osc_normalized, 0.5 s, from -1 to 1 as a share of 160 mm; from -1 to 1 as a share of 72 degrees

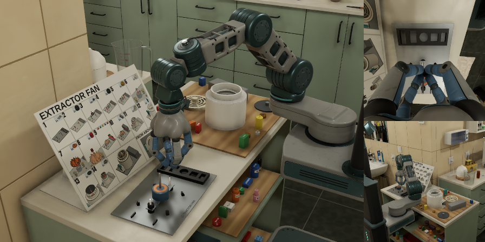R 399 402 105, -1 -1 -100, -76 65 0, 12, tips 0 -15 157, 15 0 157, 0 16 157, -16 0 157. Base. Camera -175 1287 797, 46 -75 -47, -86 -51 -1

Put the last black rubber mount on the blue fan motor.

[0.001, 0.026, -0.102, 0.000, 0.000, 0.000, 1.00, 0.000, 0.000, 0.000, 0.000, 0.000, 0.000, 0.000, 0.000, 0.000, 0.000, 0.000, 0.000, 0.000, 0.000, 0.000]
